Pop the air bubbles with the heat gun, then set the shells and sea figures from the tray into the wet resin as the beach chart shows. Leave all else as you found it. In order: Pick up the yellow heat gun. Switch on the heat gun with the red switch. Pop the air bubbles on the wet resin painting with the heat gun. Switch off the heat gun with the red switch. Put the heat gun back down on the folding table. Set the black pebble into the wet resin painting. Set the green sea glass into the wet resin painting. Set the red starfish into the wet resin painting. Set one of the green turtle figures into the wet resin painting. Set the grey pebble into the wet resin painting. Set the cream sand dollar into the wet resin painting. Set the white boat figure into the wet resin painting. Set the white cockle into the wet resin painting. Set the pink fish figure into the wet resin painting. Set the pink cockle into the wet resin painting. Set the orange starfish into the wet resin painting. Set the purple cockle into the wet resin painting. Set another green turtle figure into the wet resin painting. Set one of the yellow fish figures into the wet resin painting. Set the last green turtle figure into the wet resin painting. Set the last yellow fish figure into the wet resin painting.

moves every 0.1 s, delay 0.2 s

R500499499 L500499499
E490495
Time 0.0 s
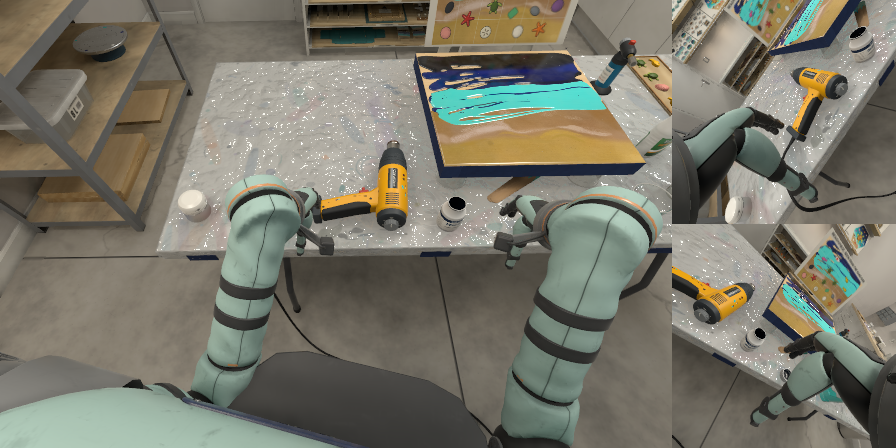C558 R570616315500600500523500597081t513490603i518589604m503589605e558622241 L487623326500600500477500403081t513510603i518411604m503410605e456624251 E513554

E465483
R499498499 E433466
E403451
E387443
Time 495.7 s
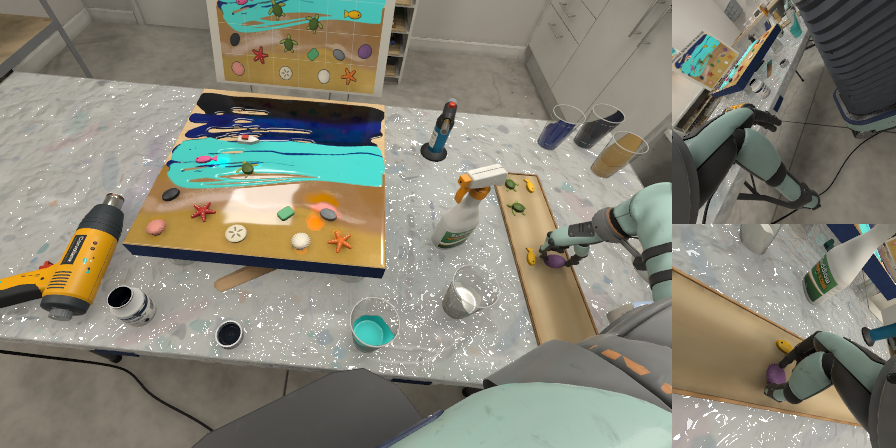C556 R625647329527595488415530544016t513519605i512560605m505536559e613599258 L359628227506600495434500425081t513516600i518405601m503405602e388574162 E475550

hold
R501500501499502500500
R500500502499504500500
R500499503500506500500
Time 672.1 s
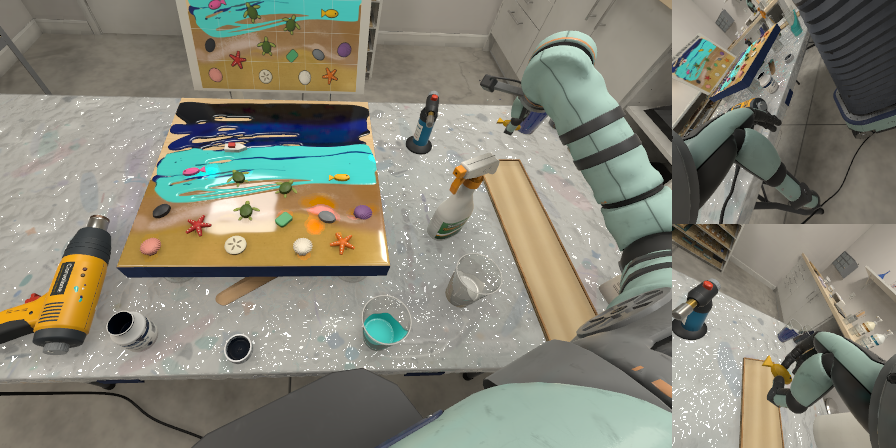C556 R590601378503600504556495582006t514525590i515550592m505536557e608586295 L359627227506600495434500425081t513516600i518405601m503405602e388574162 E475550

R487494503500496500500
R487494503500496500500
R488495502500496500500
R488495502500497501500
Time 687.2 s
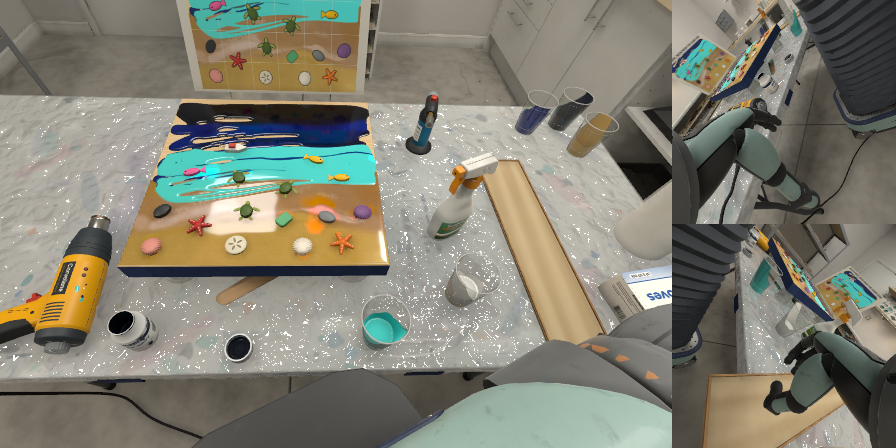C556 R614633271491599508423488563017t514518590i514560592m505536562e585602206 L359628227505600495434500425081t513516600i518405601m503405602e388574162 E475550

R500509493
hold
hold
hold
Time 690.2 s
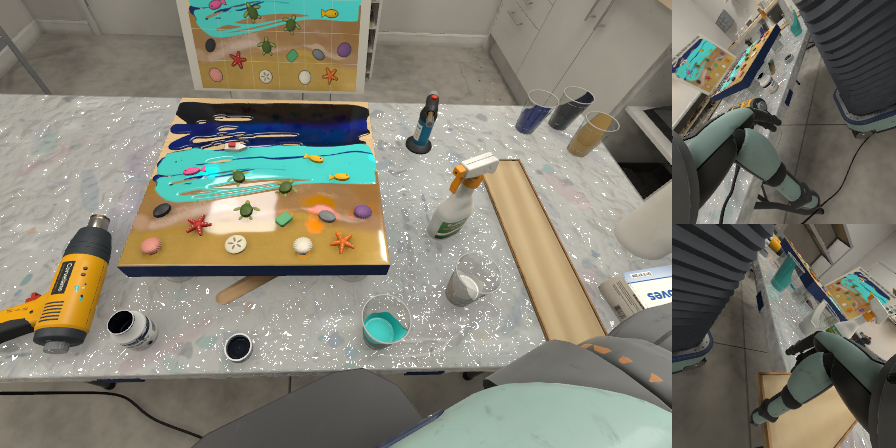C556 R610646265490599509423487563060t513490603i513588604m505536562e577606207 L359627227506600495434500425081t513516600i518405601m503405602e388574162 E475550

hold
hold
hold
hold
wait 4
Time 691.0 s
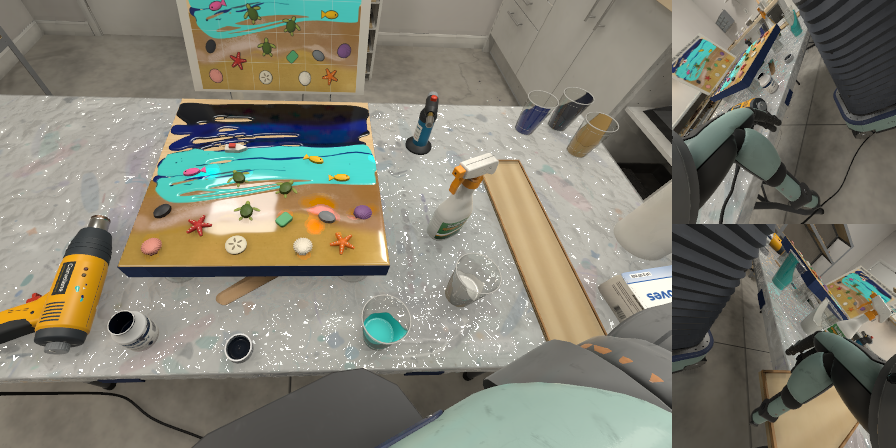C556 R610648266490599509423487563060t513490603i513588604m505536562e577607207 L359628227506600495434500425081t513516600i518405601m503405602e388574162 E475550

hold
R501500502
R501500503
R500499506
R500498508
R500499510
R500500512
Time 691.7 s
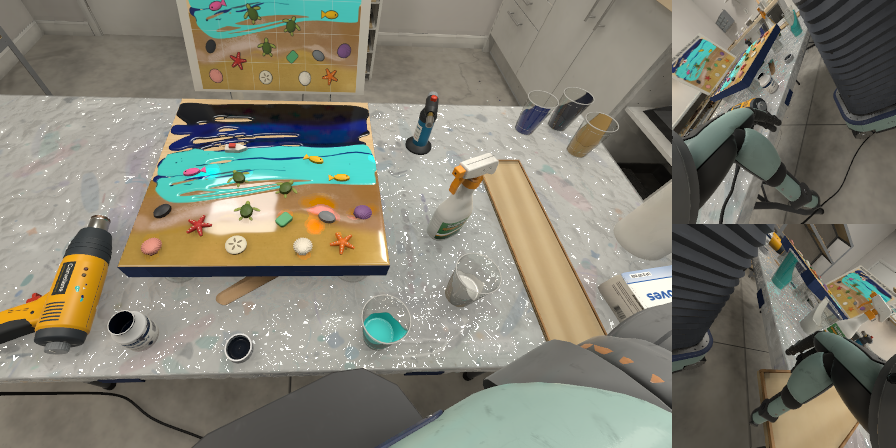C556 R610648267490599509423487563060t513490603i513588604m505536562e578607208 L359628227506600495434500425081t513516600i518405601m503405602e388574162 E475550

R500500513
R500500514
R500499514
R500499514t499501500
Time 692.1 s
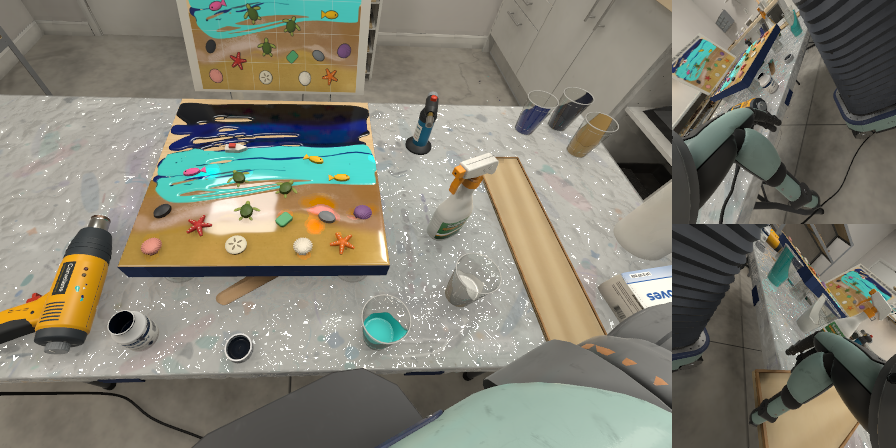C556 R610648272490599508423487563060t514489603i513588604m505536562e580608211 L359628227506600495434500425081t513516600i518405601m503405602e388574162 E475550

R500499514
R500499514t498501500
R500499514
R500499513t498501500
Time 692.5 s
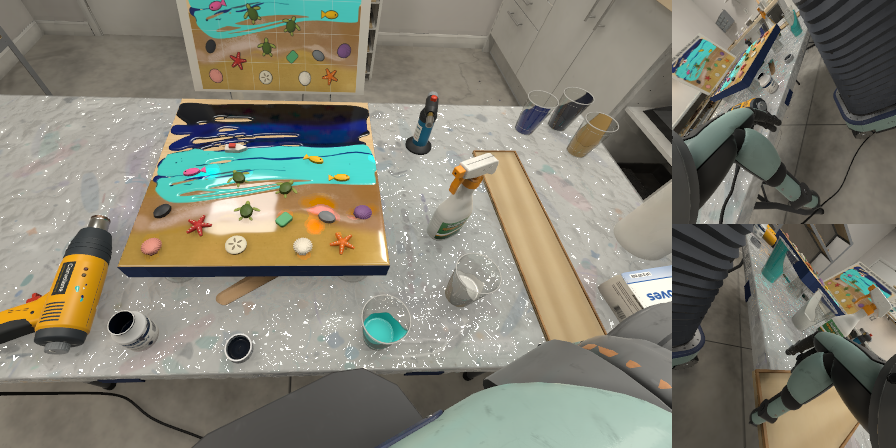C556 R610648278490599509423487563060t514489603i513588604m505536562e582610215 L359628227506600495434500425081t513516600i518405601m503405602e388574162 E475550

R500499514
R500499514
R500499513
R500498513t500501500e502505510
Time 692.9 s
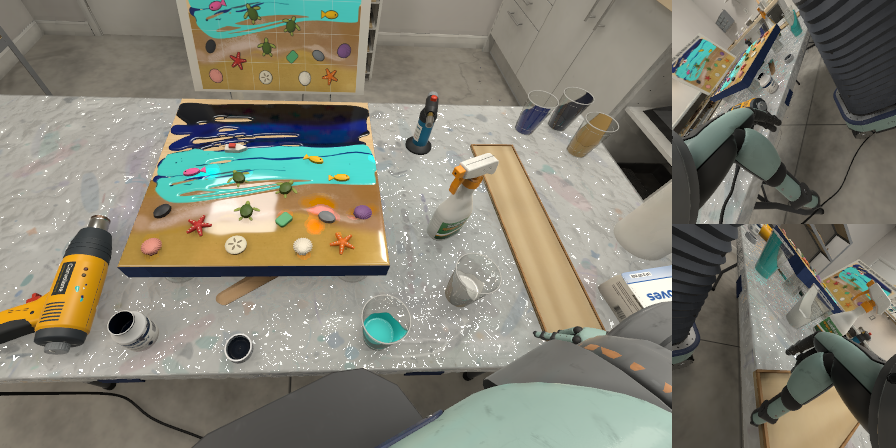C556 R610648284490599509423487563060t512490603i513588604m505536562e584611218 L359628227506600495434500425081t513516600i518405601m503405602e388574162 E475550

R500498514t500502500
R500499514t500503500
R500499514t499504500
R500499514
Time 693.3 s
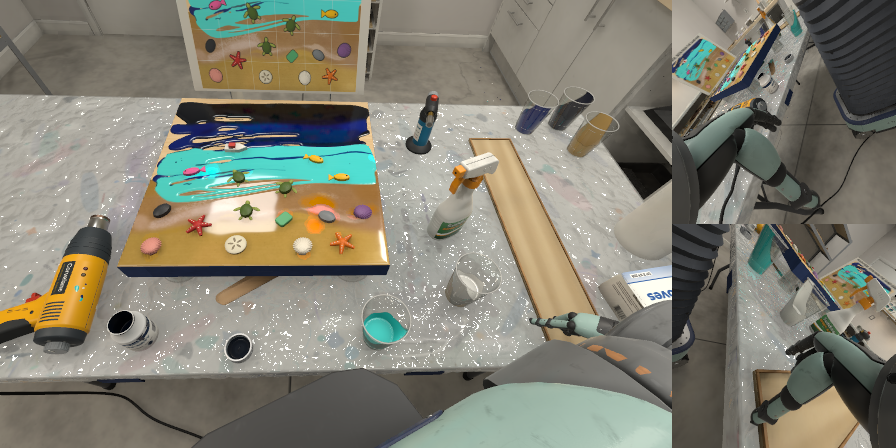C556 R610648290490599509423487563058t513491603i513588604m505536562e585612222 L359627227506600495434500425081t513516600i518405601m503405602e388574162 E475550

R500499513
R499499513
R499499513
R500499513
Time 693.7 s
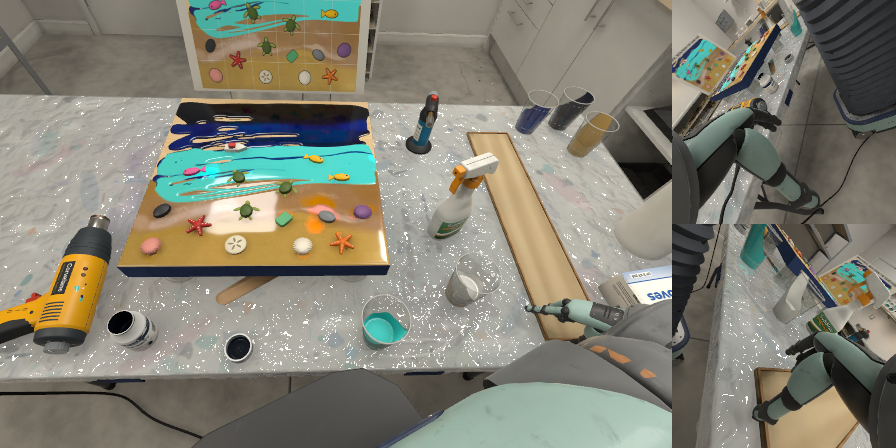C556 R609648296490599508423487563056t513494603i513588604m505536562e587613226 L359627227506600495434500425081t513516600i518405601m503405602e388574162 E475550

R500499514e501504513
R500500514
R500500514500500499500
R500499514
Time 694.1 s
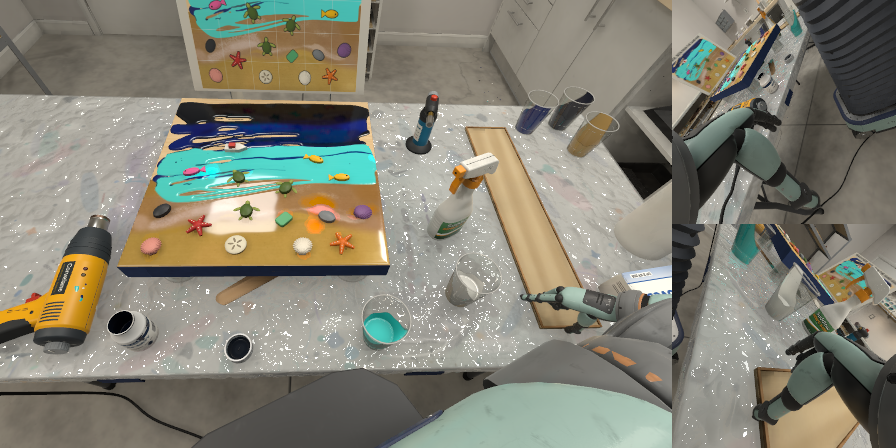C556 R609648302490599509423487563055t513494603i513588604m505536562e588615232 L359627227506600495434500425081t513516600i518405601m503405602e388574162 E475550

R500499513
R500499513t500501500
R500499513
R500499513
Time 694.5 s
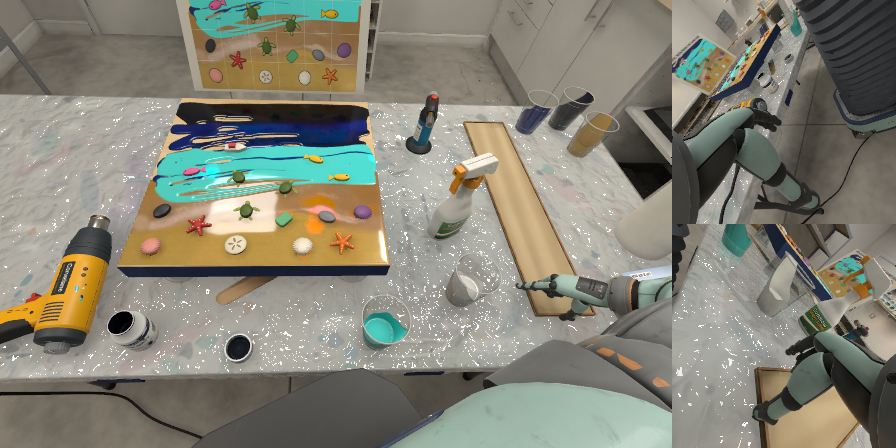C556 R609648308491599508423487563055t513494603i513588604m505536562e590615236 L359628227506600495434500425081t513516600i518405601m503405602e388574162 E475550

R500499514
R500499514t499500500
R500499513e500502513
R500499513
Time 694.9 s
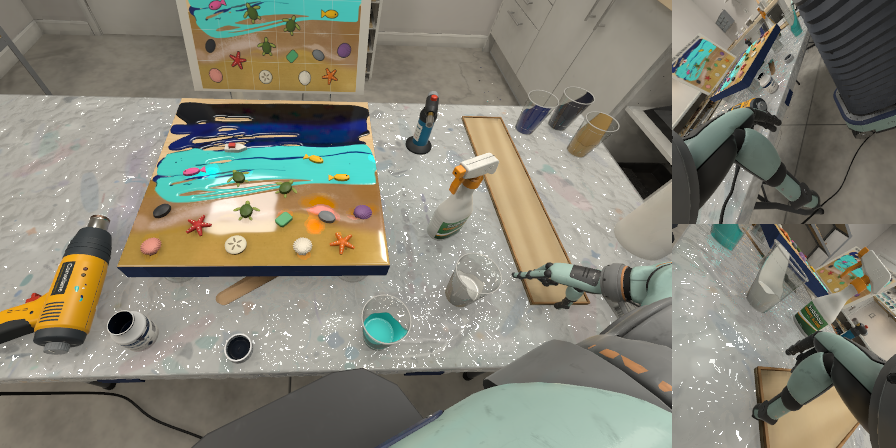C556 R609648313491599508423487563055t514494603i513588604m505536562e591615240 L359628227506600495434500425081t513516600i518405601m503405602e388574162 E475550

R500498512
R500498512
R500499510
R500499508
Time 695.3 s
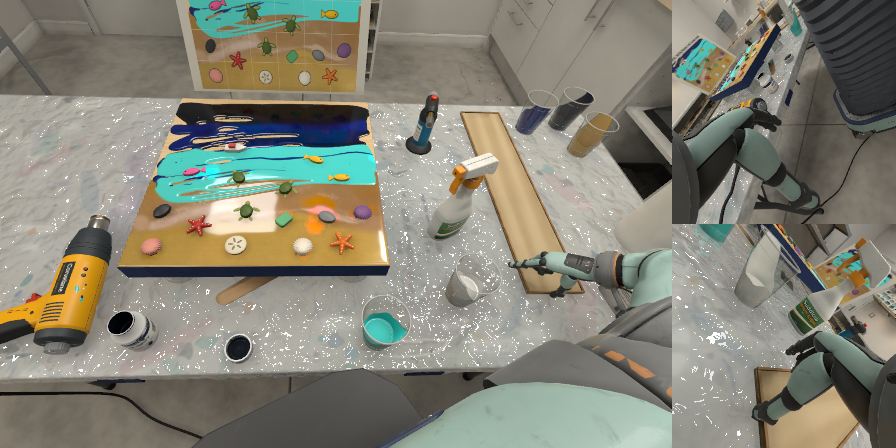C556 R609648318491599508423487563056t514494603i513588604m505536562e591616245 L359628227506600495434500425081t513516600i518405601m503405602e388574162 E475550

R501499507
R501499505
hold
hold
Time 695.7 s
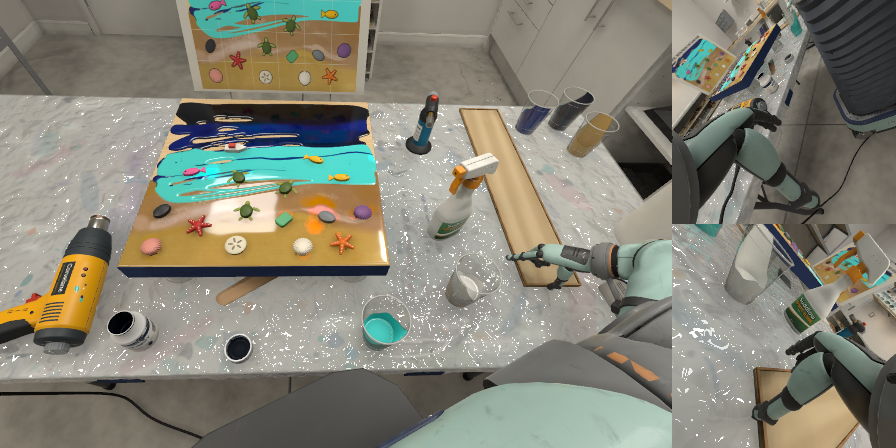C556 R609648323491599508423487563056t514494603i513588604m505536562e592616248 L359628227506600495434500425081t513516600i518405601m503405602e388574162 E475550

hold
hold
hold
hold
Rt498501500
hold
hold
hold
hold
hold
hold
hold
hold
hold
hold
hold
hold
hold
hold
hold
hold
hold
hold
hold
hold
hold
Rt499500500
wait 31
Rt500501500
hold
hold
hold
hold
hold
hold
Rt499500500
hold
hold
Rt499501500
hold
hold
hold
hold
hold
hold
hold
hold
Rt498501500
hold
hold
hold
hold
Rt499500500
hold
hold
hold
hold
hold
hold
hold
Rt500501500
hold
hold
hold
hold
hold
hold
hold
hold
hold
hold
hold
hold
hold
R500498495
R500495490
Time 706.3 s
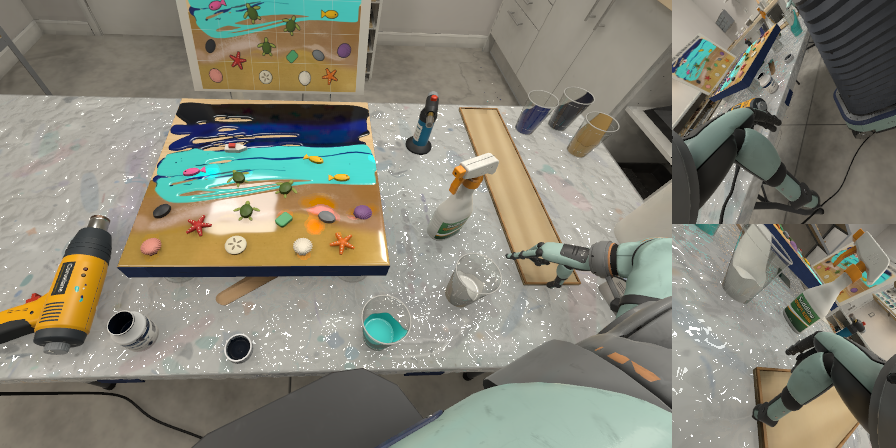C556 R609648323491599508423487563056t513494602i513588604m505536562e592616248 L359628227506600495434500425081t513516600i518405601m503405602e388574162 E475550

R501490486t499497501
R500484483t500496501e504496484
R500479482
R501477484t500498500
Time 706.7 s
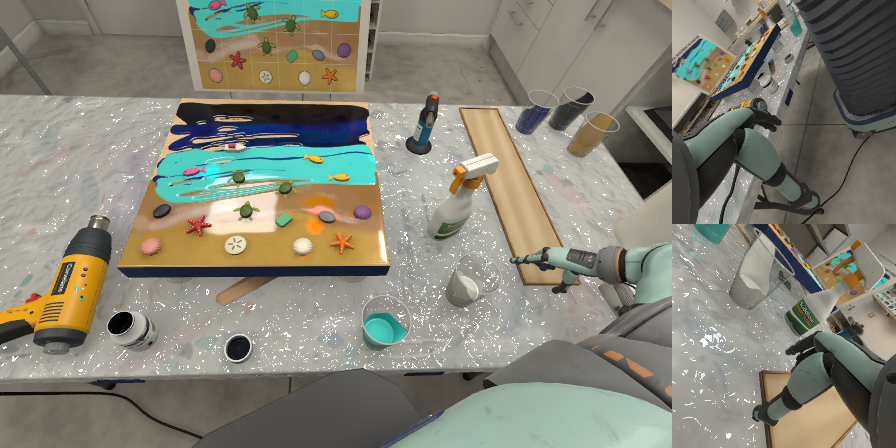C556 R608644317491599509423488563058t513491603i513588604m505536562e593615242 L359628227506600495434500425081t513516600i518405601m503405602e388574162 E475550

R501476484
R501477484499500500500e509489483
R501479483
R501480481498501500500
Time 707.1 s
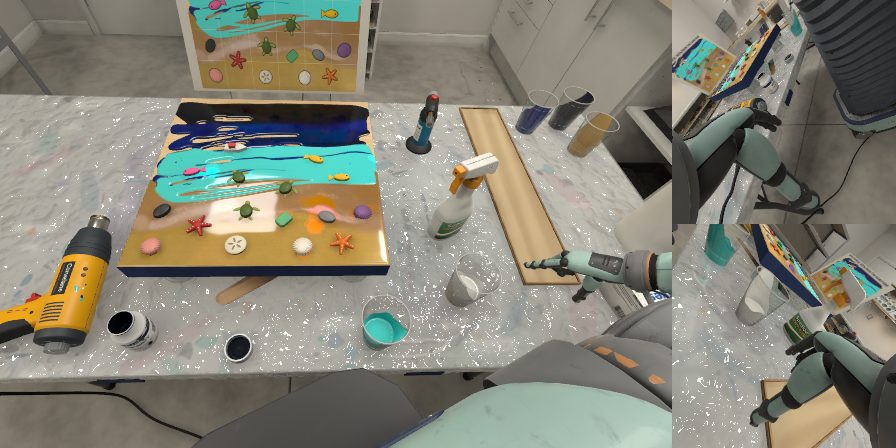C556 R608633310492599508423488563060t513489603i513588604m505536562e597610234 L359628227505600495434500425081t513516600i518405601m503405602e388574162 E475550

R502482479497502499500
R504484478498502498500e503489479
R504485477498503498500
R503485478497503498500
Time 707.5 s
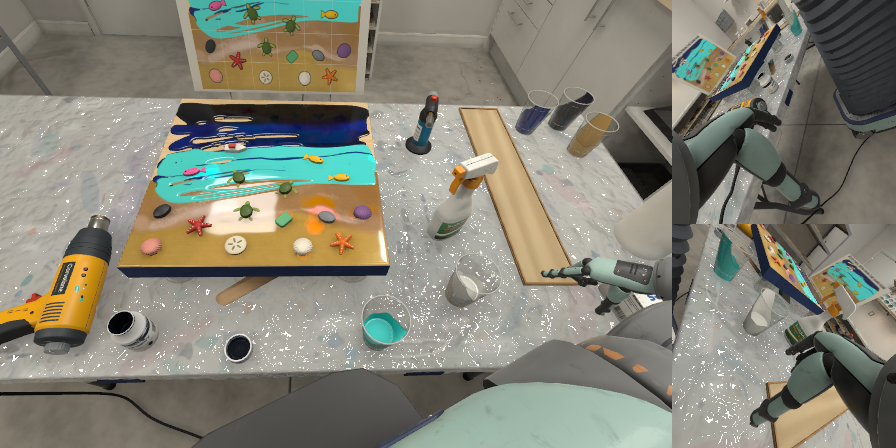C556 R609626300494600506425492565060t513489603i513588604m505536562e599605225 L359628227506600495434500425081t513516600i518405601m503405602e388574162 E475550

R503485479497502497500
R503487480497502498500
R503490485498502499500e499492487
R502494490498501499500
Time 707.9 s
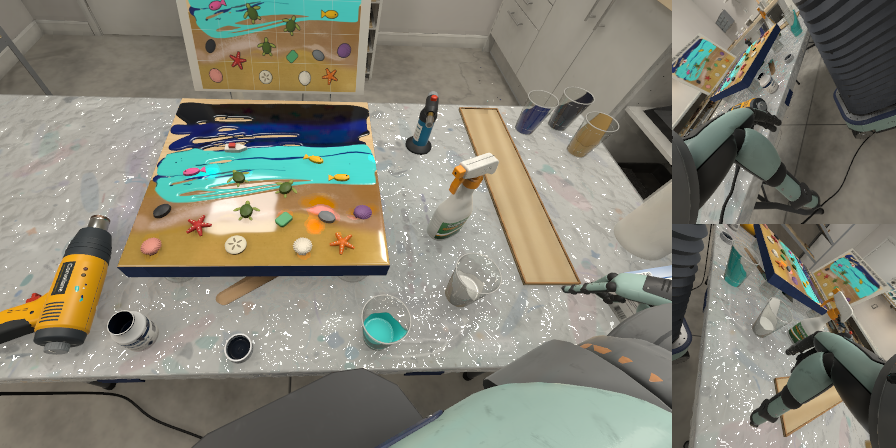C556 R611619291499600502427498569060t513489603i513588604m505536562e600598215 L359628227505600495434500425081t513516600i518405601m503405602e388574162 E475550

R501497495
hold
R501499501
hold
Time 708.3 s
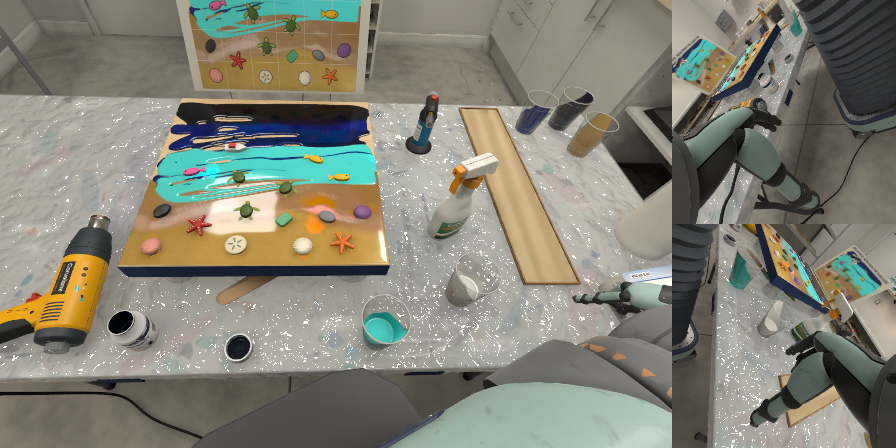C556 R611618288500600500428500569060t513489603i513588604m505536562e600597213 L359628227506600495434500425081t513516600i518405601m503405602e388574162 E475550

hold
hold
hold
hold
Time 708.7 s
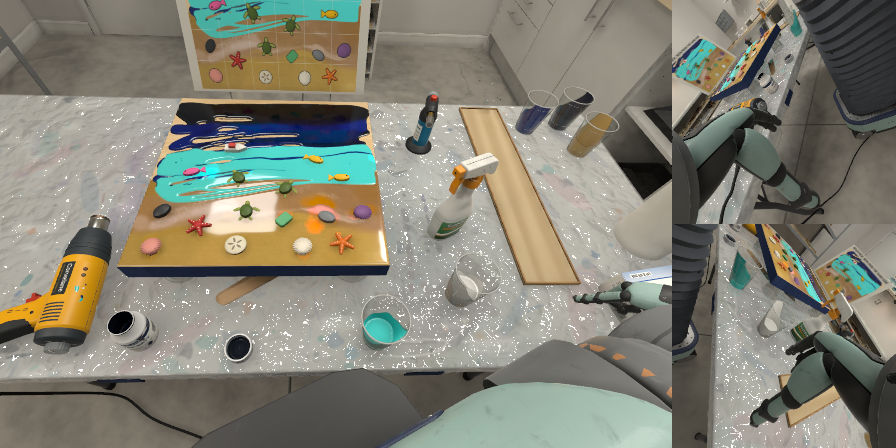C556 R611618288500600500428500569060t513489603i513588604m505536562e600597213 L359628227506600495434500425081t513516600i518405601m503405602e388574162 E475550

hold
hold
hold
hold
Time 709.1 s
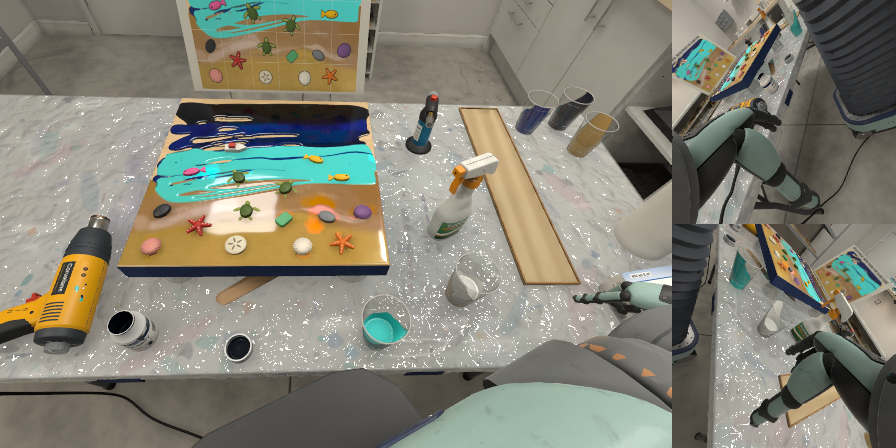C556 R611618288500600500428500569060t513489603i513588604m505536562e600597213 L359628227506600495434500425081t513516600i518405601m503405602e388574162 E475550

hold
hold
hold
hold
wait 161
done
